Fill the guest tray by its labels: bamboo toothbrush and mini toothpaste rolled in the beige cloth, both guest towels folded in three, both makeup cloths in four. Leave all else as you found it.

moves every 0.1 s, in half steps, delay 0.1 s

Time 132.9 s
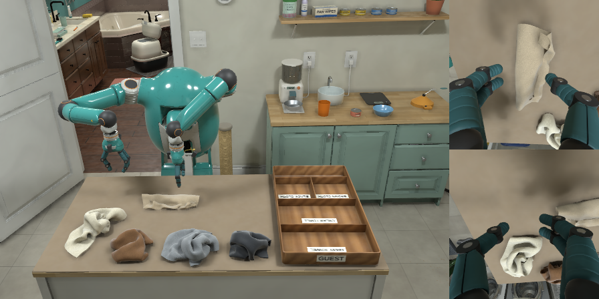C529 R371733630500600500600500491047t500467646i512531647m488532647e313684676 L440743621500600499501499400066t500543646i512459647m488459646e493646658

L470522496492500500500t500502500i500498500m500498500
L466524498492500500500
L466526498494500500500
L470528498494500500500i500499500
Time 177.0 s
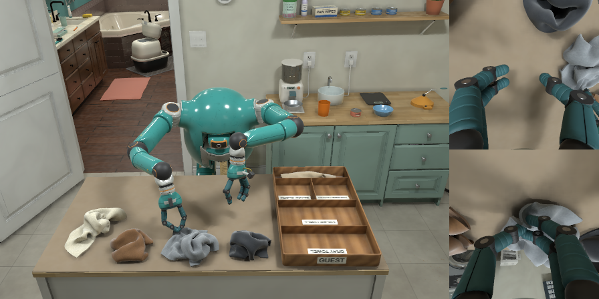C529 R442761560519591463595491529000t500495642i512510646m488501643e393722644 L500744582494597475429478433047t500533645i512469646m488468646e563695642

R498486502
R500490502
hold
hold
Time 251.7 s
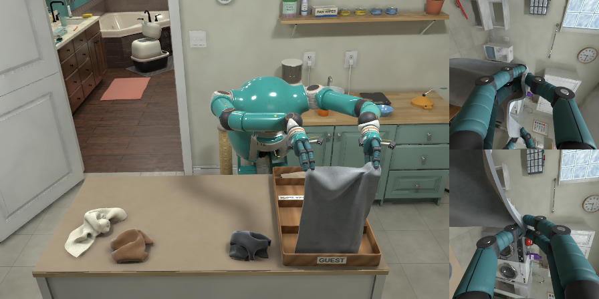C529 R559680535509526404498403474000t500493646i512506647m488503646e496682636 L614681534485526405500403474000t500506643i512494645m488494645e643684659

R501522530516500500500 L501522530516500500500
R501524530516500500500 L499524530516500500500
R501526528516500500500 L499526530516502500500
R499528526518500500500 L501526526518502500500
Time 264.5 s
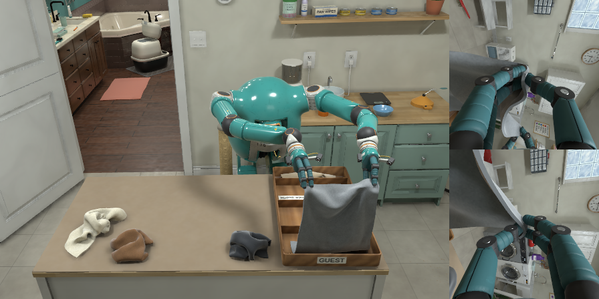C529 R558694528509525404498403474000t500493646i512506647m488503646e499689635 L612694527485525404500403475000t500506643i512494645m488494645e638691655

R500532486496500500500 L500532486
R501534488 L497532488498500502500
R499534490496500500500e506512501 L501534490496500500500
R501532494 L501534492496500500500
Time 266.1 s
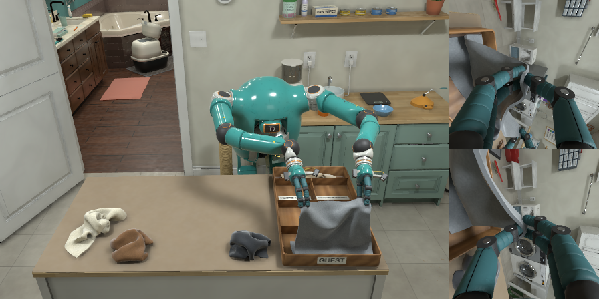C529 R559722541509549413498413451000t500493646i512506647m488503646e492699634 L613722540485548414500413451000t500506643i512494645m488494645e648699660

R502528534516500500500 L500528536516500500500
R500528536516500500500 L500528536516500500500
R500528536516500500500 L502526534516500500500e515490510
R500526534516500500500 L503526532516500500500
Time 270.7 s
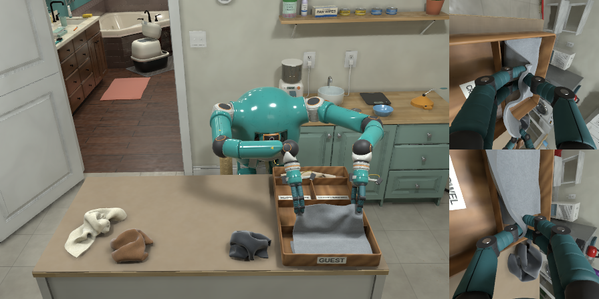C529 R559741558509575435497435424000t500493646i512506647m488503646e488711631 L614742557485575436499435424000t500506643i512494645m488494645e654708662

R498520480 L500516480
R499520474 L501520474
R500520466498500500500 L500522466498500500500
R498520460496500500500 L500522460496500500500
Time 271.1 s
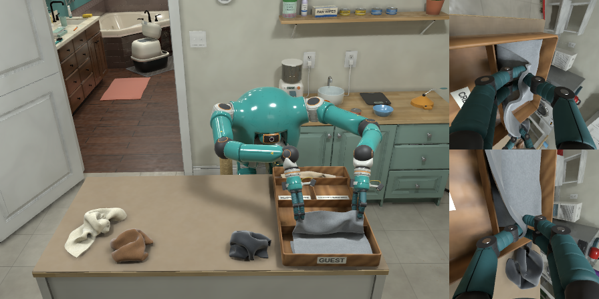C529 R558745553510576435497435424000t500493646i512506647m488503646e490713631 L614746551485575436499435424000t500506643i512494645m488494645e650709659

R499520458 L499520458
R498520462496500500500 L498520460496500500500
R498520466 L500520464
R497522468494500499500 L501522470496498500500
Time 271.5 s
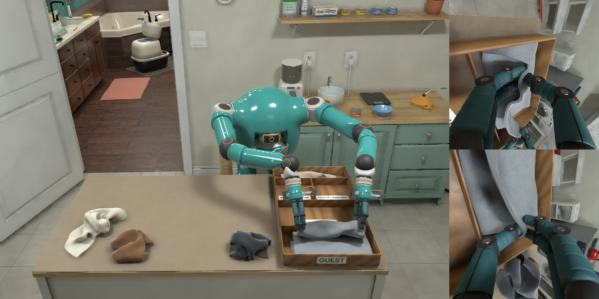C529 R558750544510574434497434425000t500493646i512506647m488503646e495715631 L614750542485574434498433425000t500506643i512494645m488494645e642713654

R499522470494500499500 L499522470494498499500
R497522472494500501500 L501524470492500499500
R499522472492500499500 L499522472492500499500
R499522474492500499500 L501522474494500499500
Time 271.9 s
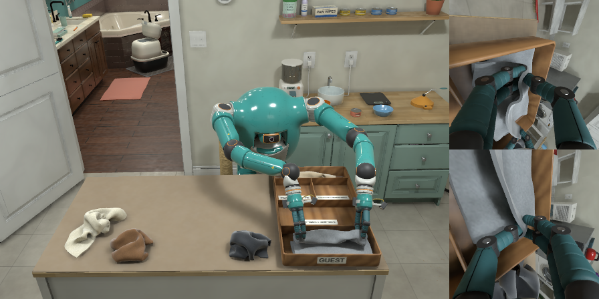C529 R558755537510571430496430429000t500493646i512506647m488503646e501718632 L614756535485571431498430429000t500506643i512494645m488494645e633717650

R499520476494500499500 L501520476494500501500
R500514482496500502500 L500514482494500501500
R501510488496500502500 L500510486
R501504494
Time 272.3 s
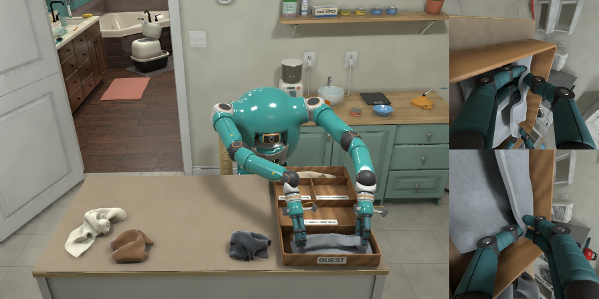C529 R558759533509569428497428431000t500493646i512506647m488503646e505719633 L614759531484568428499427431000t500506643i512494645m488494645e628718648

L500502498498498498500
hold
L500502500500500500500
L500500500
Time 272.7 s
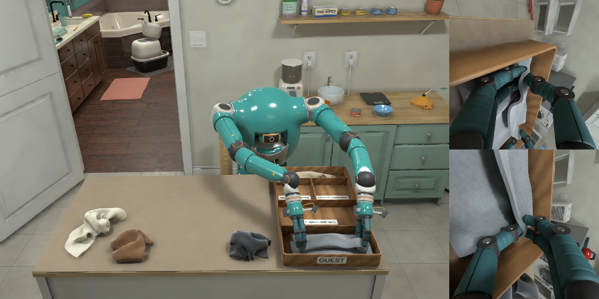C529 R558759532509568427497427432000t500493646i512506647m488503646e506719633 L614759530486567428499427432000t500506643i512494645m488494645e627719648

hold
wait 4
R496500498498500500500 L500500498498500500500
R494500495496500500500 L500500496496500500500
R495500493496500500500 L499500494496500502500
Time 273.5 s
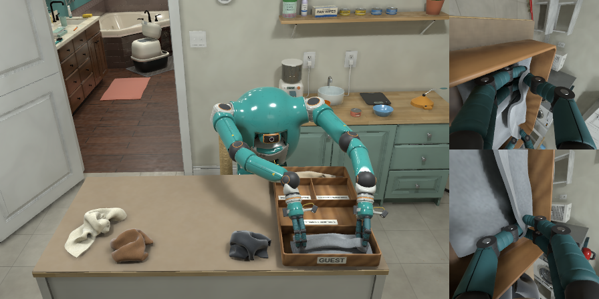C529 R557759532509567427497427432000t500493646i512506647m488503646e505720633 L614759530485567427499426433000t500506643i512494645m488494645e627719648

R495498493494500499500 L499498492496500502500
R493498493 L499498494496500500500
R493498493496500500500 L499498494494500499500
R497498494494498501500 L501500494
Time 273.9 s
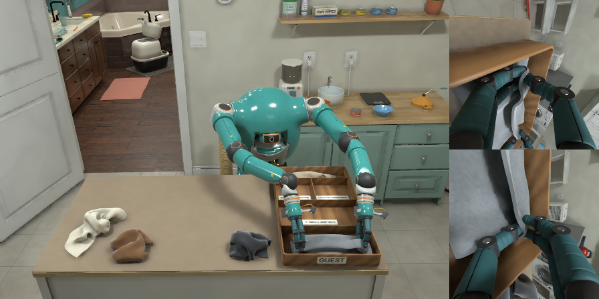C529 R556759531509565425496425434000t500493646i512506647m488503646e503720633 L614759529485565425499424435000t500506643i512494645m488494645e626719647

R496500496 L501500494496500500500
R494500495496500500500 L499498494494500499500
R493498493496500500500m500482490 L501500494
R497500494496500500500t500519489i500485492m500488493 L500500496496500502500t500487494i500510496m500510496
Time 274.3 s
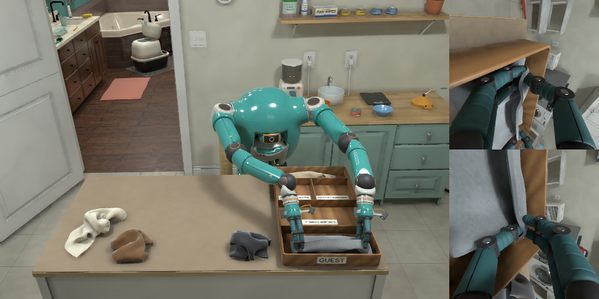C529 R555758529510562422497422437000t500493646i512506647m488503646e502721633 L614759527485562423499422438000t500506643i512494645m488494645e626720647

R498500496496502500500t500507496i500495497m500497498 L498498496496500502500t500499499i500501499m500501499
R498502498496500500500t500495499i500506499m500509500 L500500498496500500500t500506502i500494501m500495502
R500500498t500497499i500502499m500505500 L498498498t500509502i500492501m500492501
R498500498498500500500t500491499i500509499m500512500 L500500498498500500500t500510502i500491501m500492501
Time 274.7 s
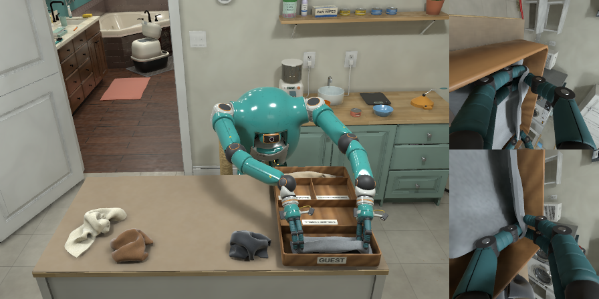C529 R554758529510560421497420439000t500492646i512507647m488505646e501722633 L614758527485560421499420440000t500508644i512493645m488492645e626721647

R502498496496500502500t500495500i500505500m500507500e502494500 L500500496496500502500m500494501
R501500494494500501500t500494500i500506500m500506500 L501500494494500501500t500503500i500497500
R501498492490500499500i500504501m500503501 L501498490492500499500t500501500
R499500490490500499500m500502500 L499500490490500499500
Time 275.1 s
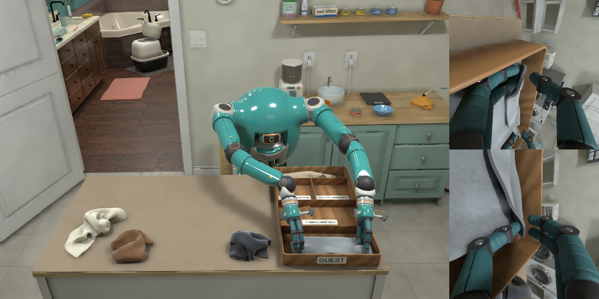C529 R554758527509557418497418443013t500485645i512514646m488515646e501722633 L614758525485557419499418443016t500517645i512484646m488484647e626722647

R499500488490500501500t500498500m500502500 L499500490488500501500t500501500i500499500m500499500
R501498490490500501500 L501500490490500501500
R499498490490500501500t500498500i500502500m500502500 L499498488490500501500t500502500i500498500m500498500
R497498490490500501500 L497498488490500501500
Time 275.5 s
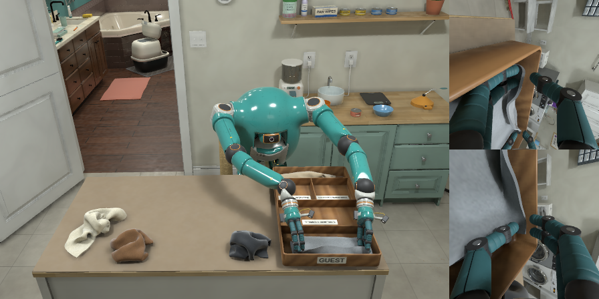C529 R554758525509551415497414448017t500483645i512516647m488516646e502723633 L614758523485551415499414449017t500518645i512484646m488484647e626723648

R499500490490500499500 L499500490490500501500t500501500
L501500494
R502500498498500500500 L500500498498500500500
hold
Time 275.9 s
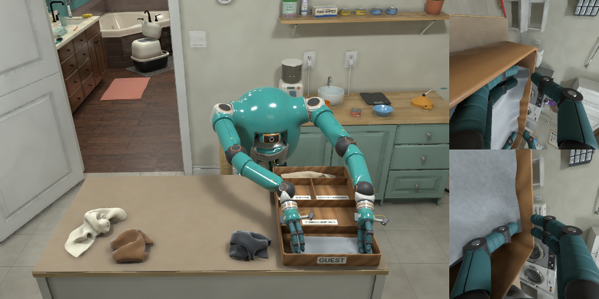C529 R554757523510546412497411454020t500481645i512518647m488518646e502724633 L614758521484545412500411454020t500519645i512482646m488482647e623725647

hold
R500494502t500499500m500501500 L500494502i500499500m500499500
R500486504502500500500t500498500i500501500m500502500 L499488506502500500500t500502500i500498500m500498500
R499480506504500500500 L499480508504500498500
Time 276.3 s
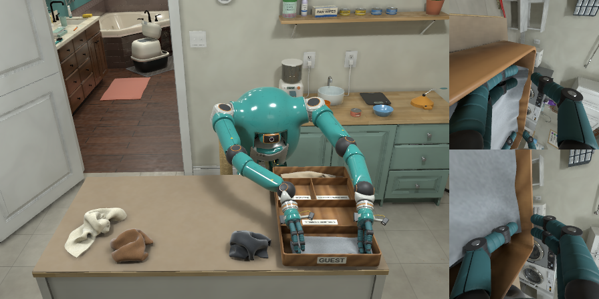C529 R554757523509546411497411454020t500481645i512518647m488518646e502724633 L613757521484545412500411455020t500519645i512482646m488482647e624725647

R501476508504500500500t500498500i500503500m500502500 L499476508504500498500t500503500i500497500m500498500
R501472508504500500500 L497474508504500500500
R501472510506500501500t500496500i500504500m500504500 L499470510506500501500t500503500i500496500m500496500
R502470514508500499500m500503500 L498470516508500501500
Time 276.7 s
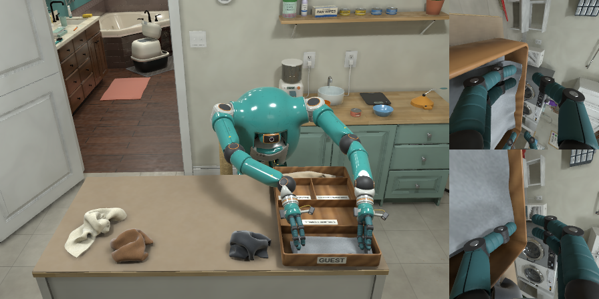C529 R554752525509548413498412452024t500479645i512520647m488520647e500721632 L613752523485548413499412452025t500522645i512480646m488480647e628722648

R502466518508500499500t500496500i500504500m500504500 L500468520508500499500t500504500i500496500m500496500
R503464526512500499500t500494500i500506500m500506500 L499464528512500499500t500506500i500494500m500494500
R504462537516500500500t500496500i500504500m500504500e482466496 L498458536516500500500t500504500i500496500m500496500
R503456543518500500500t500491500i500509500m500510500 L499456544518500500500t500509500i500491500m500491499
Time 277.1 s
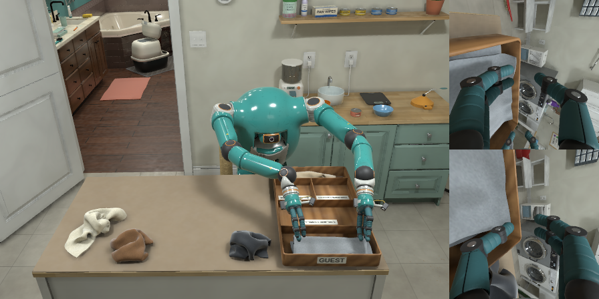C529 R555744530510555417497417444036t500473645i512526647m488525647e496714631 L613744529485555418499417445036t500527646i512474646m488474647e636714651

R505452547518500500500t500496500i500504500m500504500 L497454548520502500500t500503500i500497500m500496499
R506452553520500500500t500489500i500511500m500511500 L499454550522502500500t500511500i500490500m500489500
R504452555522500500500t500497500i500504500m500503500 L498452552520500500500t500503500i500497500m500496500
R504454553522500498500t500490500i500511500m500511500 L498454552520500498500t500511500i500489500m500489500
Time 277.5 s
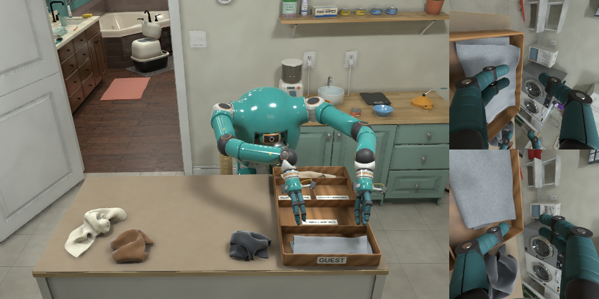C529 R556734542510567426497426433052t500465645i512534647m488534647e493707631 L613734540485566427499426433051t500535646i512467646m488466647e642706654

R505458549520500498500t500497500i500504500m500504500 L499458548520500498500t500503500i500496500m500497500
R501462544520500500500t500489500i500511500m500511500 L499462544520500500500t500511500i500489500m500490500
R502468538518500500500t500497500i500503500m500503500 L500466540518500500500t500503500i500496500m500497500
R503474530514502500500t500489500i500510500m500510500 L499472532514502500500t500511500i500489500m500489500
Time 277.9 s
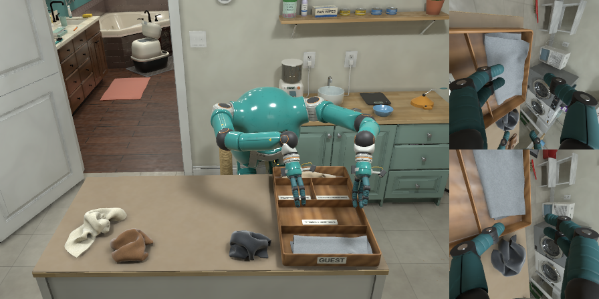C529 R557725552510577437497437423068t500457645i512542647m488542647e493701632 L613725550486576437499436423067t500543646i512459647m488459647e644699656

R504480523510502501500t500489500i500511500m500511500 L499480524510500501500t500511500i500488500m500488500
R503490510 L501490512506500501500
R500496502i500506499 Li500494500
hold
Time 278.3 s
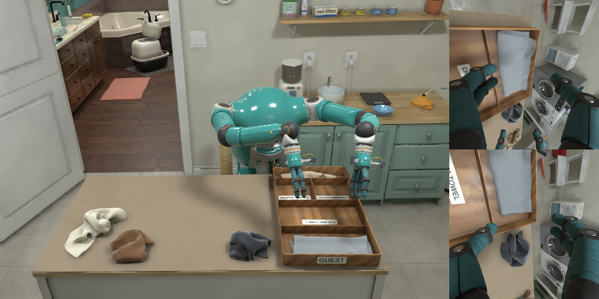C529 R557721557510580441496441419088t500447645i512552647m488552647e494699632 L612722555485580442499441419088t500553646i512448647m488448647e644697656

hold
R491502509502498500500t500501500i500499500m500499500 L497500512502498498500t500499500i500501500m500501500
R480502520504498500500t500502500i500498500m500498500e470494497 L493502527504498498500t500498500i500503500m500503500
R471502527506498503500t500506500i500497500 L492502539506496499500t500494500i500502500
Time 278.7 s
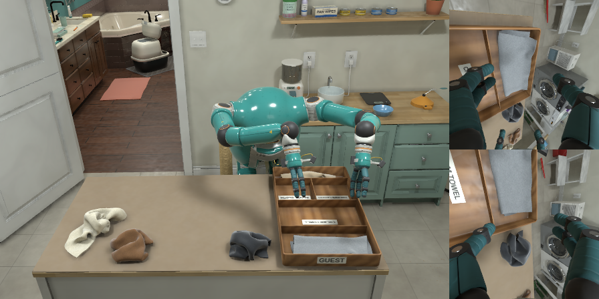C529 R556722558510581442497442418091t500446645i512554646m488553647e491699632 L612722557486581443499442418091t500554646i512446647m488446647e646697657

R469500531506498503500t500503500i500497500m500498500 L489504547508496497500t500497500i500502500m500503500
R464502534508498503500t500504500i500496500m500497500 L486502553510496497500t500497500i500503500m500503500
R458502540510498503500t500510500i500491500m500491500 L486502557512496497500t500490500i500509500m500509500e520482520
R453504543510498503500t500502500i500496500m500496500 L485502561512496497500t500498500i500505500m500504500e518480518
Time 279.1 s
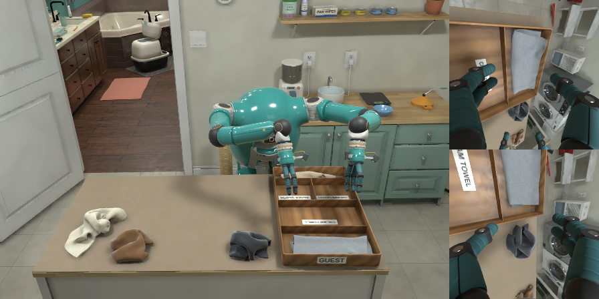C529 R548722565509584446499446416083t500450645i512550646m488551647e481699632 L609722568489585448500447415083t500550646i512449647m488450647e650695661

R451504547510498505500t500501500i500495500m500496500 L483502567512494497500t500499500i500505500m500505500e518492516
R451502547510496505500t500499500i500498500m500498500 L481502568512494497500t500501500e515492514
R449504547512496503500t500501500i500496500m500495500 L483504569515494496500i500505500m500504500
R449502547512498503500t500503500 L483502569515494496500t500498500
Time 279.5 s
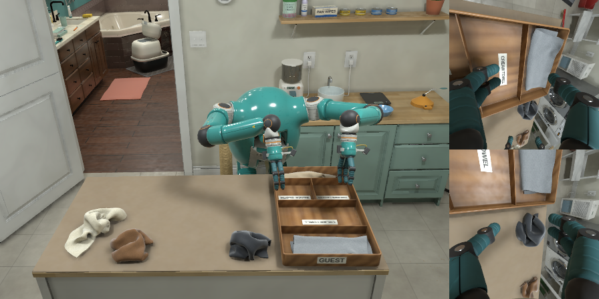C529 R537723576508587452503452412075t500453645i512544646m488545647e468700634 L606723582494589455503455411075t500547646i512455647m488455647e654692665

R450502549510498505500t500504500i500495500m500495500 L482500571514494498500t500497500i500505500m500505500
R453504547510498505500t500505500m500496500 L485502569514494498500t500496500i500504500
R453502545510498505500t500505500i500495500m500495500 L483502565512494497500t500496500i500505500m500505500
R455502541510496505500t500505500 L484502559512496497500t500496500
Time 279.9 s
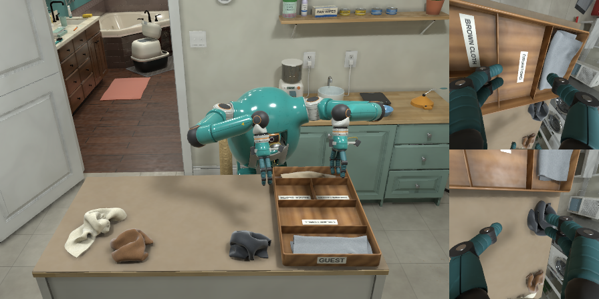C529 R528723585506590457505457410067t500457645i512540646m488541647e460700636 L603723596498593463506463407068t500544646i512460647m488459647e656691667

R458500538510496503500t500504500i500496500m500496500e458488518 L486502555512496497500t500496500i500504500m500504500
R464502532508498503500t500512498i500490499m500490498e461482522 L489502547510496497500t500495500
R469502529506500503500t500502500i500499500m500499500e466482520 L490502541508496497500t500495500i500503500m500503500
R475500523506500503500t500506499i500495499m500495499 L492502533508496499500t500496499i500504499m500503499
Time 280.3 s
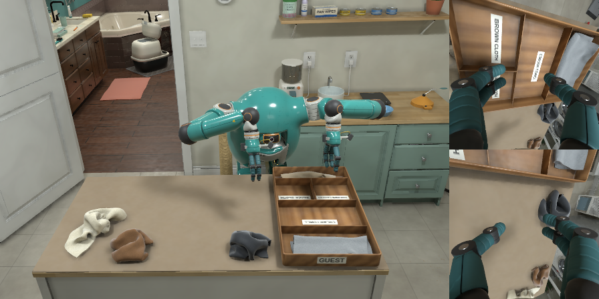C529 R518724595504593463509463407050t500466645i512533646m488533646e449697641 L599724609501596471509471405058t500539646i512464647m488464647e657689668

R482500518t500497501i500502501m500502501 L493500525t500491498i500508499m500508499
R491500509504498500500 L497500512t500499500i500501500m500501500
L498500504502500500500i500498500
Rt500499500i500501500m500501500
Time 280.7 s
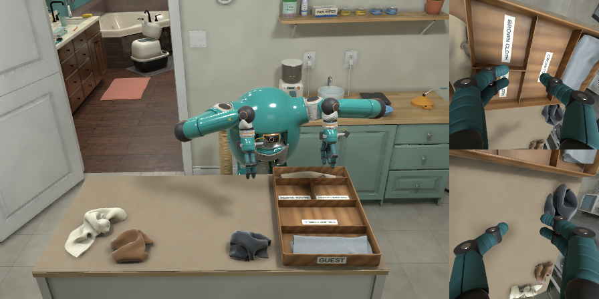C529 R514724598504594466510466407052t500465645i512534647m488534647e447697642 L598724614502596473510473404048t500533645i512469646m488468646e657689669

hold
Lm500499500
R500490500e502500498 L500490500e496494498
R500474502498500500500e506494497 L500476500e496488498
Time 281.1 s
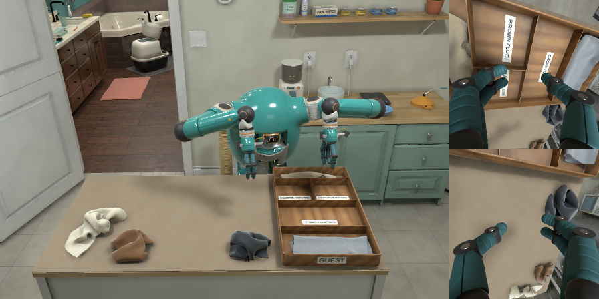C529 R514724598504594466510466406053t500464645i512534647m488534647e447697642 L598724614502597474510474404052t500535646i512466646m488466647e657689669

R500460502e508486497 L500460502498500500500e496482498
R500450502e512476499 L500450502e492474497
R500446500e512468501 L500446500e492468499
R500450500498502500500e508464505 L500450500498500500500e492462501
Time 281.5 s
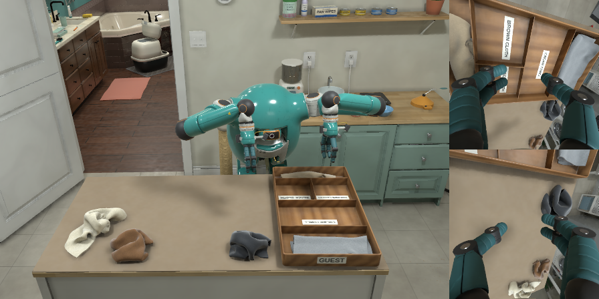C529 R514713598504594465510465407053t500464645i512534647m488534647e450692642 L598714614502596473510473404052t500535646i512466646m488466646e655683668

R500456500e505462509 L500456502e495458508
R500454500e505458511 L500456502e495456510
R500452502e505456511 L500452500e493452509
R500460502e505464511 L500458500e493458509
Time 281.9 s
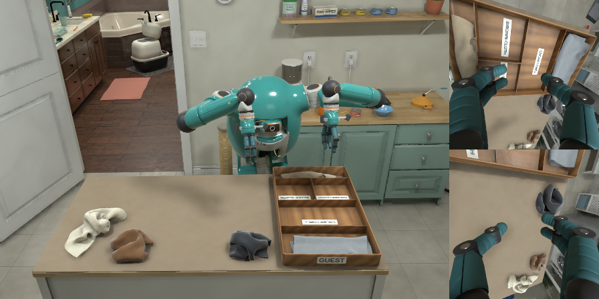C529 R514704598504593465509464407053t500464645i512534647m488534647e451685643 L598704615502596472510472404052t500535646i512466646m488466646e654675669

R500468500e505470513 L500466502e493464509
R500462500498500500500e506462517 L500462500e493460513
R500462500e508462519 L500462500e490456517
R500474498502500500500e510470519 L500474500e488460519
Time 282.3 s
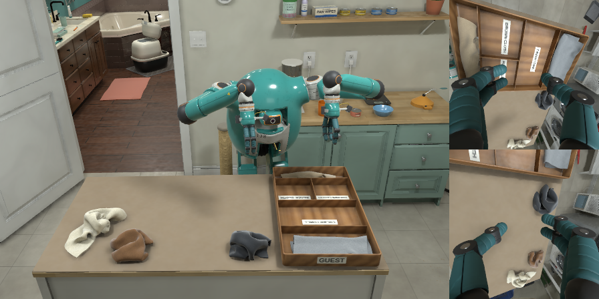C529 R514693598504593464509464407053t500464645i512534647m488534647e453674647 L598694615502596472510472404052t500535646i512466646m488466646e652664673

Re510482519 L500492496502500500500e488474515
R500508496504500500500 L501510494504500500500e491496505
R500512496e506512499
hold
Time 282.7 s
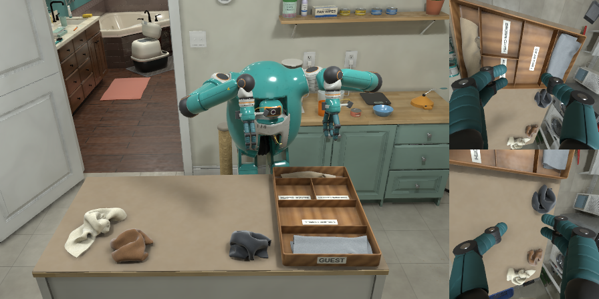C529 R514692598504594466509466407053t500464645i512534647m488534647e454672650 L598692614502596474510474404052t500535646i512466646m488466646e650660675

L500490500
hold
hold
B500497499
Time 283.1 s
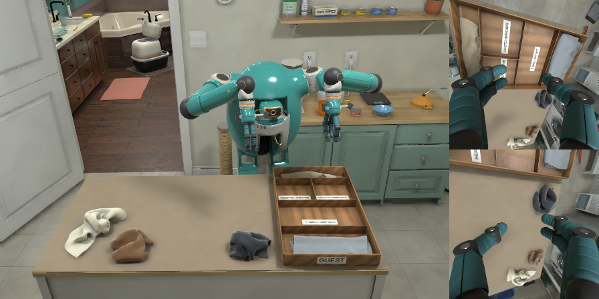C529 R514693598504594466509466406053t500464645i512534647m488534647e455674649 L598693614502597474510474404052t500535646i512466646m488466646e651661675

B499491497
B498485495
R494498501 B497479493
B496475491
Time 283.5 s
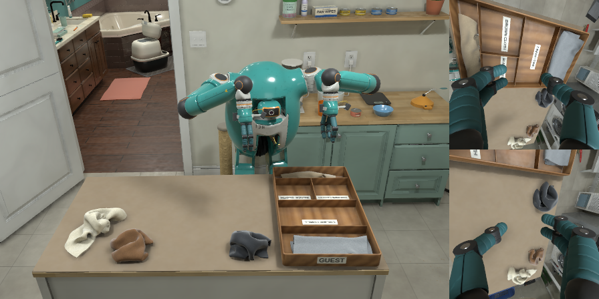C529 R508693598503594466508466406053t500464645i512534647m488534647e447674651 L592693613501597474509474404052t500535646i512466646m488466646e644661673

B496471490
B496468489
B496466488
B495466488
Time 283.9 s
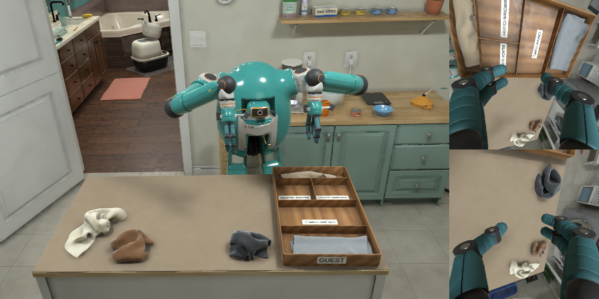C529 R493693600502594466506466406053t500464645i512534647m488534647e435674653 L577693612501597474507474404052t500535646i512466646m488466646e632661671

B495466488
B495468489
B496470490
B497474491
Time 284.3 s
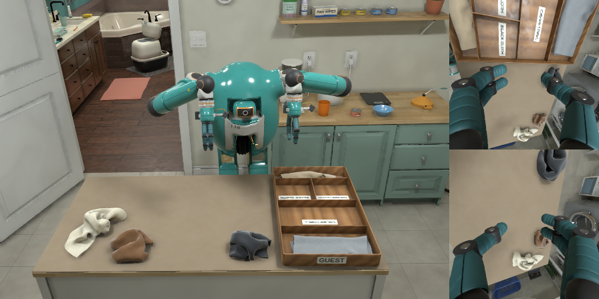C529 R470693602501594466502466406053t500464645i512534647m488534647e413674659 L555693612500597474503474403052t500535646i512466646m488466646e610661668

B497479492
B498485494
B499490497
hold
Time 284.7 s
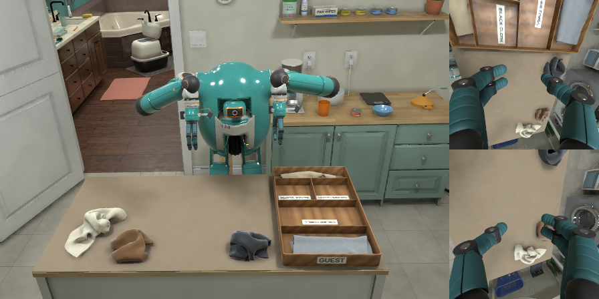C529 R458693604501594466500466406053t500464645i512534647m488534647e404674661 L543693612500597474500474403052t500535646i512466646m488466646e602661667

B500498500
B500496500
B499492500
B499489500
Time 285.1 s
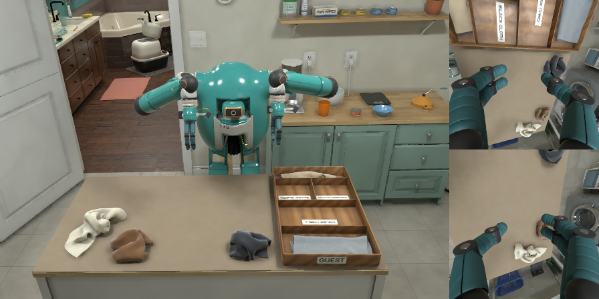C529 R458693604500594466500466406053t500464645i512534647m488534647e403674661 L543693612499597474501474403052t500535646i512466646m488466646e601661667

B499485500
B499482500
B499480500
B499477500
